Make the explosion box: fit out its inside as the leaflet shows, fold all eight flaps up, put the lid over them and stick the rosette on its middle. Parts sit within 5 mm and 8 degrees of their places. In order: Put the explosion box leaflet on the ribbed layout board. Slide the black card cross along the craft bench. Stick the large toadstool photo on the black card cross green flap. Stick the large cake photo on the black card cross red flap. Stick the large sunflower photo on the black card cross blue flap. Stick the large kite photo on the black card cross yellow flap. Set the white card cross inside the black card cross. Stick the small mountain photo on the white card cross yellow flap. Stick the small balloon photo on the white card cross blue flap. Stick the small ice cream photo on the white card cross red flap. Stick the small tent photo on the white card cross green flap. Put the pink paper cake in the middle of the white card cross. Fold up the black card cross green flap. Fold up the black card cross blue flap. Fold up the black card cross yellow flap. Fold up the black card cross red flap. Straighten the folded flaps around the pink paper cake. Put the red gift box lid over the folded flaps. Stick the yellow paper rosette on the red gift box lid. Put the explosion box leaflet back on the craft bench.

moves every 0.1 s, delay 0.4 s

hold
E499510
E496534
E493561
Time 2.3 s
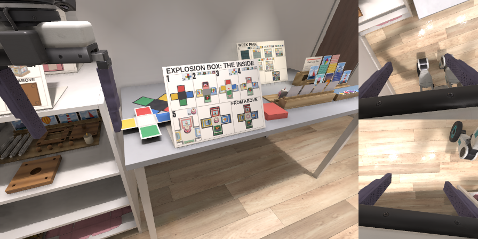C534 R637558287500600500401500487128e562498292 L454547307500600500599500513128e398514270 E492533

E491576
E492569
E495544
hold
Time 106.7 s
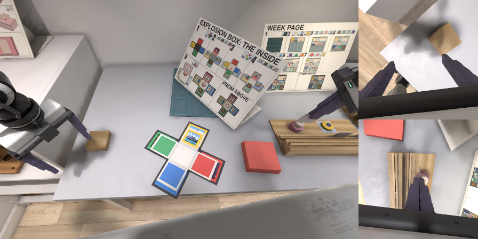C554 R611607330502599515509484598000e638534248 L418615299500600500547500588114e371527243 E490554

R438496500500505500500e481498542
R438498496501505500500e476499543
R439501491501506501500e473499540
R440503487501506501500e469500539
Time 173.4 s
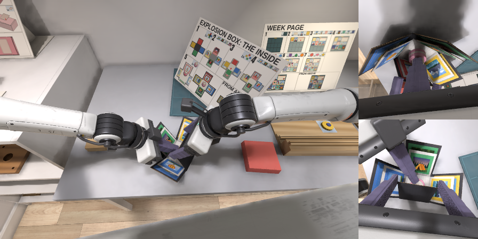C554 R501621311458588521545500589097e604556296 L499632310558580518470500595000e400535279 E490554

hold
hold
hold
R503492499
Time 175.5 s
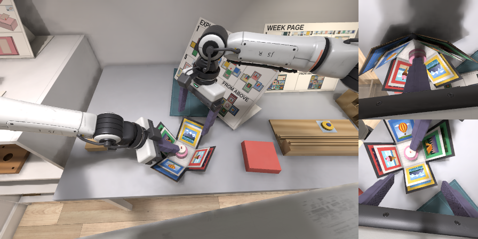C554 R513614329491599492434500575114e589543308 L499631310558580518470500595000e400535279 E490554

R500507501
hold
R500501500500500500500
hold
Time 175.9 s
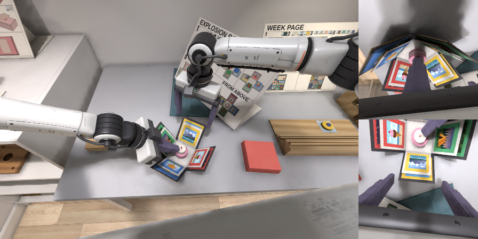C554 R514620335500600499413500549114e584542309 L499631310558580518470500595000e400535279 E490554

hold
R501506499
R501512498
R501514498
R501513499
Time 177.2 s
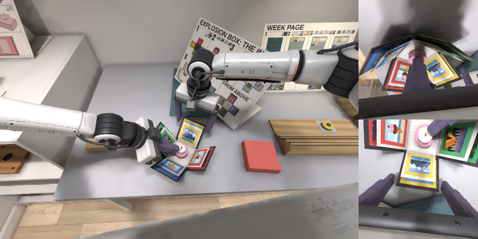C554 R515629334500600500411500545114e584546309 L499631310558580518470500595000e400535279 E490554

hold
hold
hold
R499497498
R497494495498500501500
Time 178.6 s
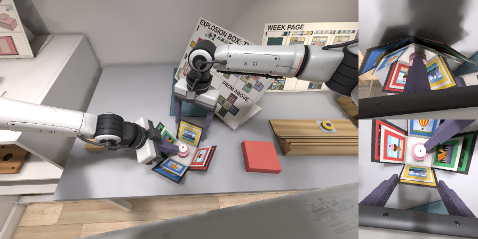C554 R511622327494599488411500545097e585545308 L498632310557580518470500595000e401536279 E490554

R489503479490500505500
R491505481491500505500
R492506483492500504500
R494506488494500503500
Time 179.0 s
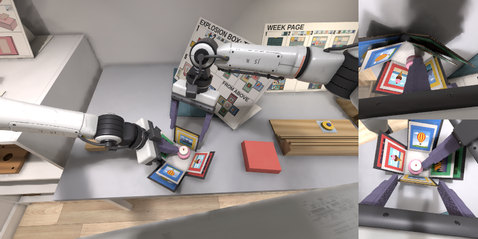C554 R506618317486595472411500545097e585547308 L498633309556581518470500595000e401536279 E490554

R496505492496500502515
R498502496
hold
hold
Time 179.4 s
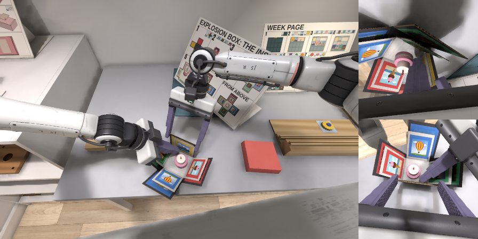C554 R503620310480590461411500545097e585551307 L498633309556581518470500595000e401536279 E490554

hold
hold
R500491500
R503481500500502500516
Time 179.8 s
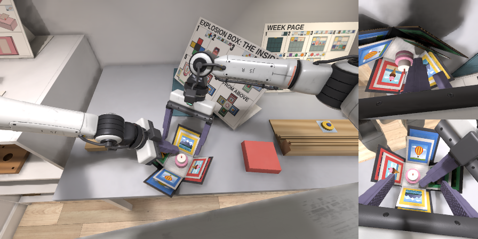C554 R502621308479589459411500545112e585553307 L498633310556581518470500595000e401536280 E490554

R517476500503509498500
R534478500506516496500 L500499500
R548487501507522495500 L499495499
R556498501507525493500 L496491498500501501500
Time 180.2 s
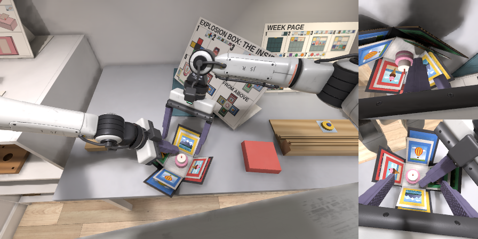C554 R502618308479589459411500545112e585552307 L498633310556581518470500595000e401536279 E490554

R560506500507526492500e552487462 L495490497500505504500e501484501
R562511500506526491500e547488458 L496491495501509508500e507484503
R563514499505526490500 L498494492501514512500e518481509
R564515498504526490500 L499497491501518516500e524479512
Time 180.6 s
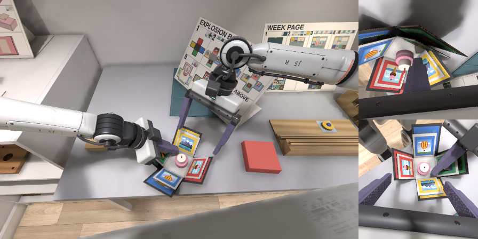C554 R518611309475593473426500568128e601546301 L498632309556581518470500595000e400535279 E490554

R563516498504526489500 L499499491501519517500e530483513
R560518497503526489500 L498500490501519517500
R552519497501524489500 L496502490501520517500
R544520498500520491500 L495503491501520517500
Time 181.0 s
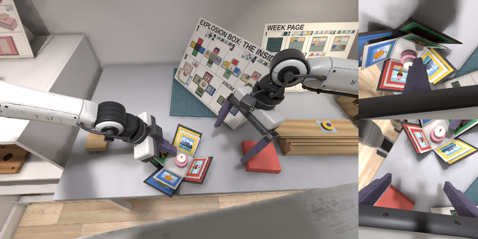C554 R545616308481598492459500591128e622541282 L496628307547588510486496599000e404528281 E490554

R529520499500514493500 L494503491501519517500
R516518499500509495500 L494502491501518516500
R506511499 L495502494501515513500
R501503500500501499500 L496502495501511510500
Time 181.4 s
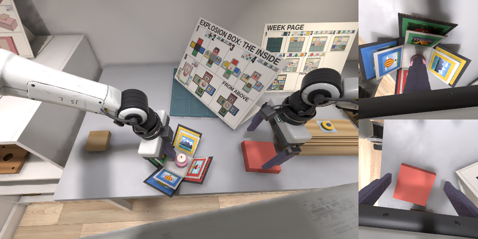C554 R570624307495600500495500600128e632539266 L495629302524597501518494598000e416522286 E490554

hold
L499500500500502502500
hold
hold
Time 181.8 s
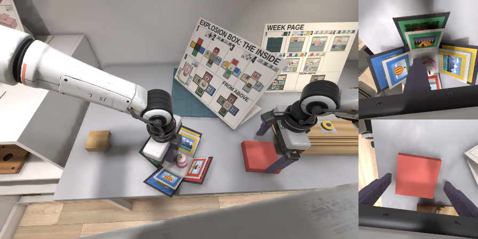C554 R576630307500600500507500600128e633540264 L493630299503600499542499591000e429519289 E490554

L500506498
L499511497
L499515498
L500517500
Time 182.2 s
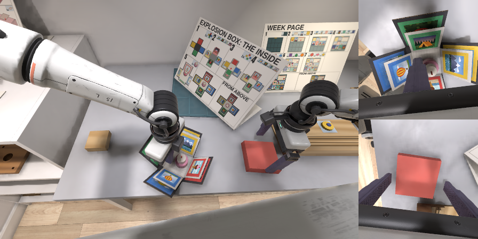C554 R576630307501600500507500600128e633540264 L492630299499600499545501589000e432519289 E490554

L500516500
L500513501
L500509501
L500506500
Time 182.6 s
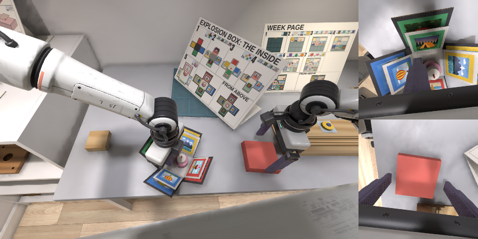C554 R576630307501600500507500600128e633540264 L492635298499600499545501589000e433521290 E490554

L499503499
L498501499
L496500499
L496500499
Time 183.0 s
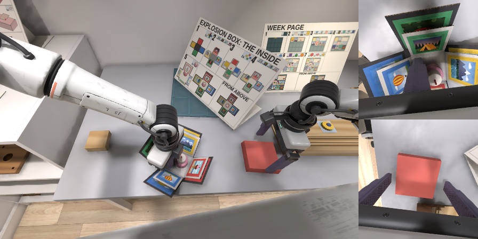C554 R576630307501600500507500600128e633540264 L492640298499600499545501589000e434525291 E490554

L496500499
L497500499e498495499
L497500499
L497500498500500500500
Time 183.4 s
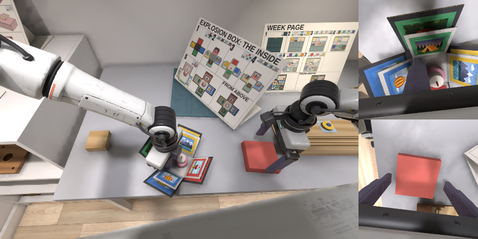C554 R576630307501600500507500600128e633540264 L491640298499600499545501589000e434525291 E490554

L496501499
L497501500
L498501500
hold
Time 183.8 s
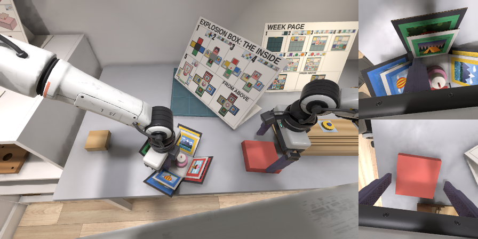C554 R576629307501600500507500600128e633540264 L489640297500600499545501589000e433524290 E490554

hold
hold
L498500500
L497500500
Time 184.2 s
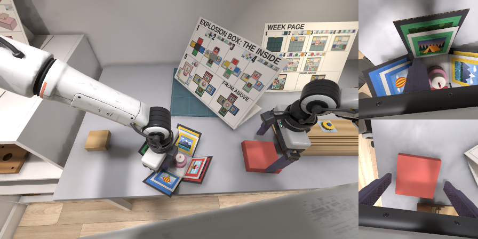C554 R576629307501600500507500600128e633540264 L489640297500600499545501589000e432524290 E490554

L497500500
L498499500
L498499500
L498499500
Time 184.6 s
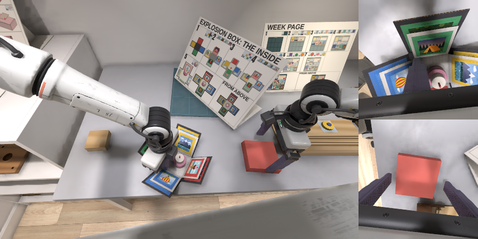C554 R576629307501600500507500600128e633540264 L488640297500600499545501589000e432523290 E490554

hold
hold
hold
R499489500500499501486
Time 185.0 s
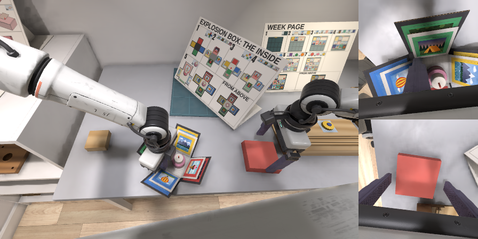C554 R576629307501600500507500600128e633540264 L487640297500600499545501589000e431523290 E490554

R493479502500495502500
R474476509500485505500
R455478516499476509500
R445482520498472510500e479503540
R442487521497472510500e473504545
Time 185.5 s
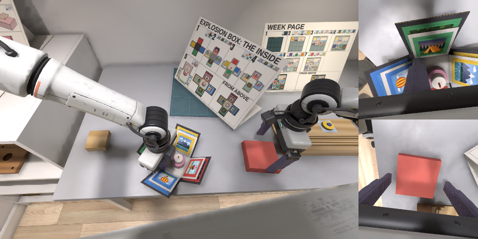C554 R576628307500600500506500600128e633539263 L487640297500600499545501589000e430523290 E490554

R441492522496472510500e467504547
R441495521495472510500
R442497520495472510500
R443501518494472509500
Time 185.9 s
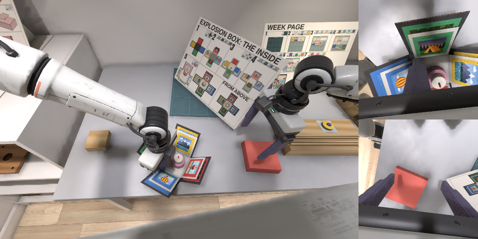C554 R559619313490599497475500597114e628541274 L487640297500600499545501589000e431523290 E490554

R443505516493472508500
R445510513493473507500
R460517505495480504500
R477522496497489502500
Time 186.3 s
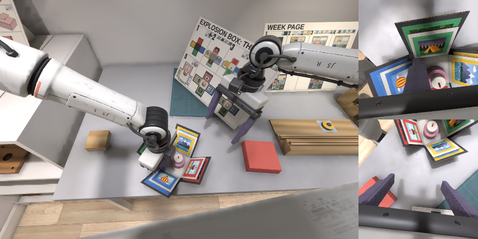C554 R533616322479596482437501578114e611543294 L487640297500600499545501589000e431523290 E490554

R491521493499496501500
R497516494501499501500
R498512495
R498509497501500500481
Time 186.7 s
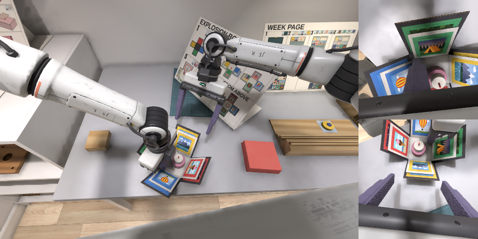C554 R511620327481591464413501548114e585549307 L487640297500600499545501589000e431523290 E490554

R499505498
hold
hold
hold
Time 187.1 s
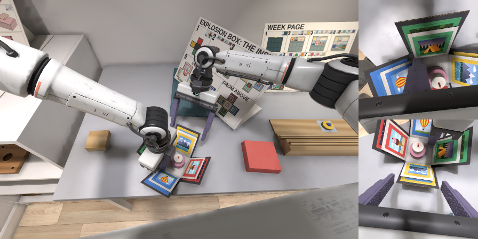C554 R508627324481591462410500545114e582553308 L487640297500600499545501589000e430523290 E490554

hold
L499500500
L498500499
L497500499
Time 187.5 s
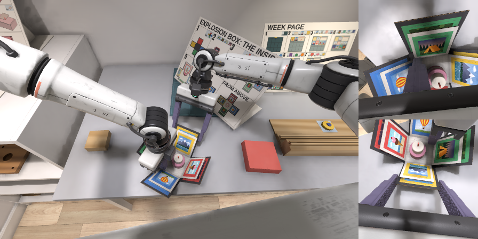C554 R508628324481591463410500545097e582554307 L487640297500600499545501589000e430523290 E490554

L497500499
L497500499
L498499499
hold
hold
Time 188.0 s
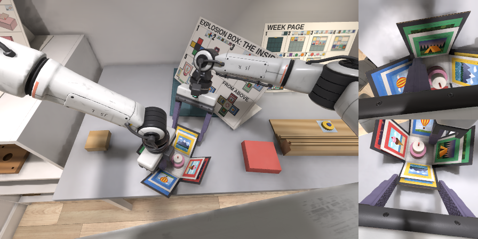C554 R508628324481591463411500545097e582554307 L486640297500600500545500589000e430523290 E490554

hold
R500500500500500500519 L501499501
L502495501
L503487501
R500499501 L503479501500500500540
R502493503 L502474502500500500540
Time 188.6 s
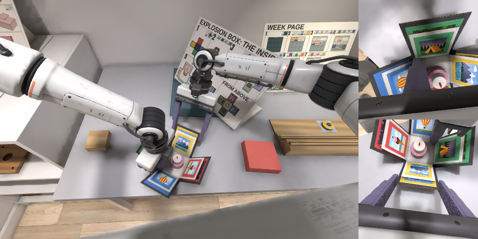C554 R508628324481591463411500545097e582554307 L485639296500600499545501589000e429522290 E490554

R503486506500501500512 L504473501500500500540
R506478510500502500500 L511476503500500500540
R512473511501504499500 L518481506500500500540
R531476503504514497500 L522490507500500500536
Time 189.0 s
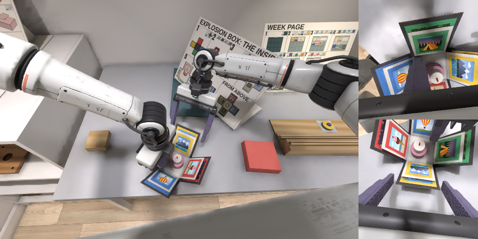C554 R508628324481591463411500545116e582554307 L486634297500600500545500589000e428519289 E490554

R551484492507525494500 L523498507
R561494485508529493500 L519502505
R561501483508530492500e562486457 L513502504e513502502
R561506481506530491500e554486454 L505502503
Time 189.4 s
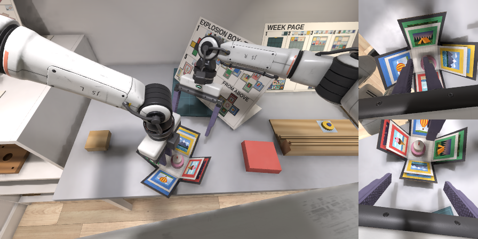C554 R511619327480591464412500548128e584550308 L491624299500600500545500589035e429514288 E490554

R561508478505530491500
R562513477503529490500
R560516477502529489500
R554518479501527489500
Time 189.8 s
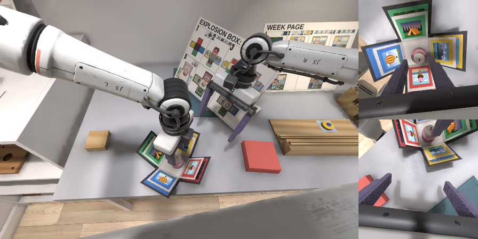C554 R535616322479597484439500579128e612543293 L499624301500600500545501589050e436516289 E490554

R545518482500523491500 L500500500
R530519487500516493500
R516518492500510495500
R506511497499505498500 L500500500
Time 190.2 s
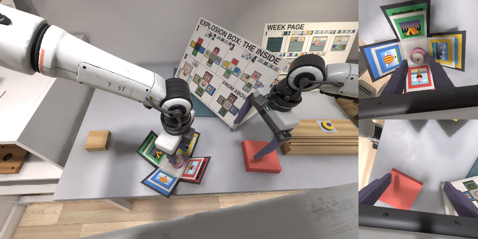C554 R562621313489599498479499598128e629540272 L499624301500600500545500589050e436516289 E490554

R502504499499502499500
hold
hold
R500507500500499500500 L500508500
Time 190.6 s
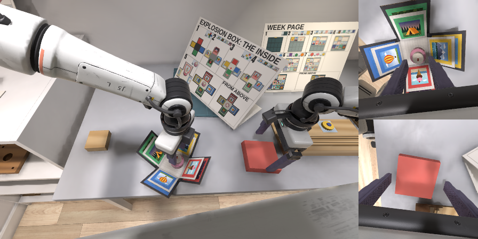C554 R576629307500600501506499600128e633539263 L499624301500600500545500589050e436516289 E490554

R501515499 L499516500
R501520499 L499518500
R500519500 L500517500
R499516500 L501513500
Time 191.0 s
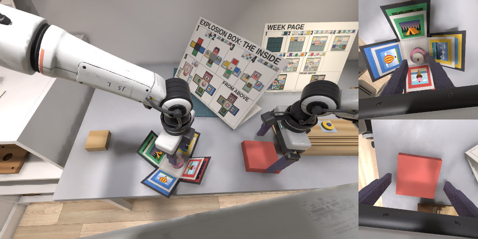C554 R576630307501600500508500600128e633540264 L499624301500600500545500589050e437516289 E490554

R500511499 L500510500
R499506499
hold
L500500500
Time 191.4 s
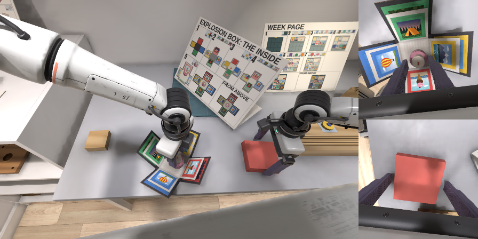C554 R576637306501600500507500600128e632542265 L499631301500600500545500589050e438520290 E490554

R500500500500500500475 L500500500500500500475
hold
hold
hold
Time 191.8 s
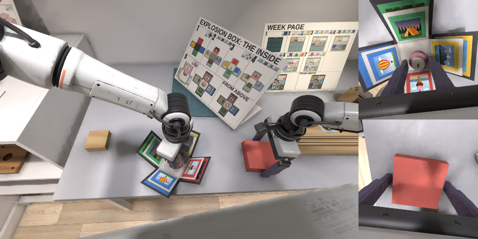C554 R576641306501600500507500600128e632543266 L499633301500600500545500589050e439522291 E490554

hold
hold
hold
hold
L500498500
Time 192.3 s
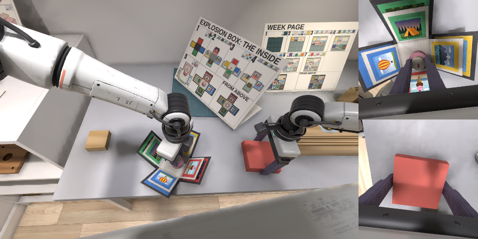C554 R576641306501600500507500600112e632543266 L499633301500600500545500589031e439522291 E490554

L500496500
L498497500
L495499499
L494500499
L495500499
L497501500
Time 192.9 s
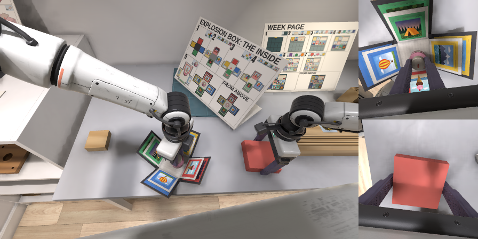C554 R576641306501600500507500600112e632543266 L499632301500600500545500589030e438522290 E490554

L499502500
L500502500
L500502500
hold
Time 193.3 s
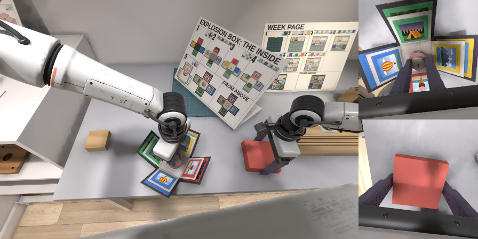C554 R576641306501600500507500600112e632543266 L497632301500600500545500589030e437521290 E490554

L500501500500500500515
hold
hold
hold
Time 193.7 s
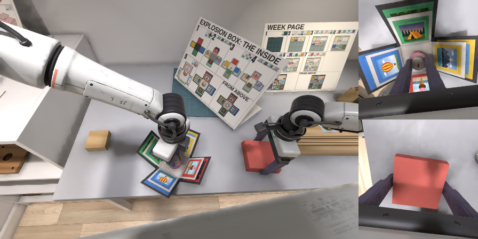C554 R576641306501600500507500600112e632543266 L496633301500600500545500589030e436521290 E490554

hold
hold
hold
hold
R498489500500501501500 L500490500
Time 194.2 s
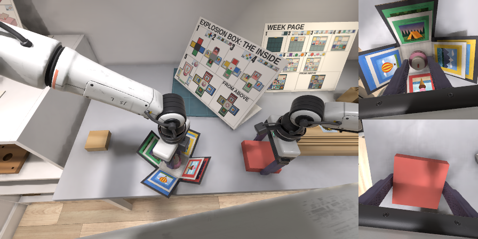C554 R576641306501600500507500600112e632543266 L496633301500600500545500589045e437522290 E490554

R492478500498503503500 L500478500
R474467500495507507500 L500466500
R455460501492510510500e492495518 L500461499500498501540e495474493
R443461502491511512500 L498466499500487503540e502473493
R439465503491512513500 L495474497501475505540
R437470502492512513500 L491480494501469507540
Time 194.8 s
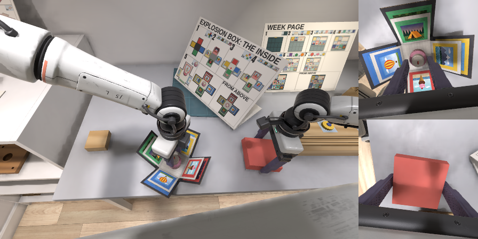C554 R573634306497600498510503599112e632542265 L496627301500600500545500589045e435519290 E490554

R436473502494512514500 L487483490501468508540
R441480502495511513500 L484487487500468508540
R449487503496510511500 L482489486499468507530
R463499503497507509500 L481491485498468507500
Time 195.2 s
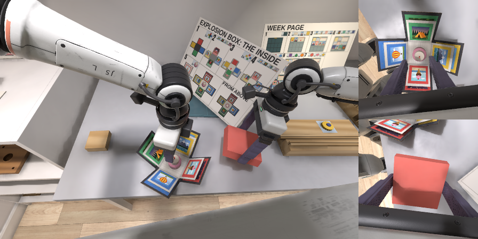C554 R549618307478597487526518595112e627541275 L495614300495600501521501598064e435508287 E490554

R478508503498505506500 L481493484497468507500e499489494
R491508502 L481495483497468507500
R498503500 L482496482496468506500
L482498483495468506500
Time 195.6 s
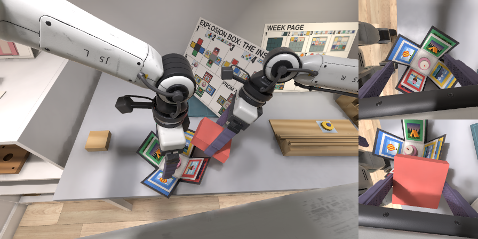C554 R524611308460590485536531588112e620543285 L488608294485599495473501596123e437501284 E490554

R500500500 L482500483494468505500
L482501483494468504500
L483502483493468503500
L484503484493468503500
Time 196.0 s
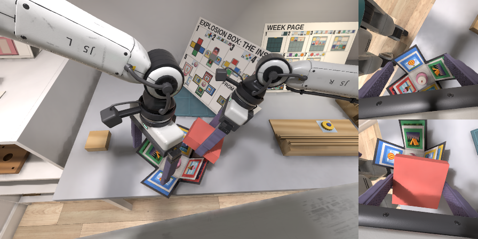C554 R521613308456589485538533587112e618545287 L480606287481596481430500572123e435497282 E490554

L485504485493469502500e465512496
L485505486493469501500e452524494
L485506487492468500500e445531489
L485508489492468499500e444535483
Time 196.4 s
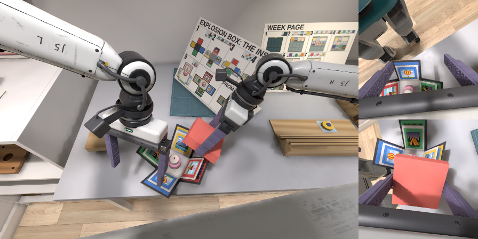C554 R521613308456589485537533587112e618545287 L472606279489593464405501530123e426497280 E490554

L486510491493469498500e445536476
L487512493494469498500e451535471
L488514497494468497500e456532466
L489515501494468496500e460532462
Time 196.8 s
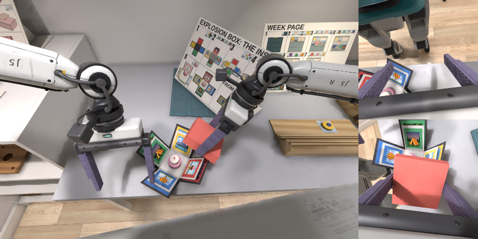C554 R521613308457589485537533587112e618545287 L466608273509588453402501482123e407506277 E490554

L491516505495468495500e468528462
L494518509495469495500e475522465
L498517513496469494500e480523467
L501517518497468494500e485521470
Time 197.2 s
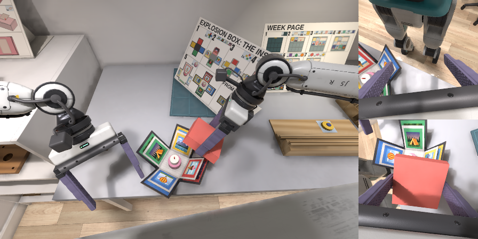C554 R521613308456589485537533587112e618545287 L460614271536582456422500438123e385521264 E490554

L503517521498468494500e488516473
L507515523499468494500
L509512524500468493500
R500500500500500501500 L510509522500471493500
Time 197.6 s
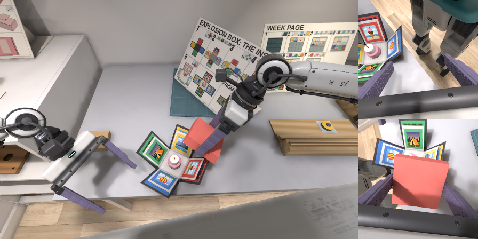C554 R521613308457589485537533587112e618545287 L458622276560575474460500408123e373533248 E490554

L510506519501476495500
L510503514501482496500
L510501508501488497500
L506500503501494499500
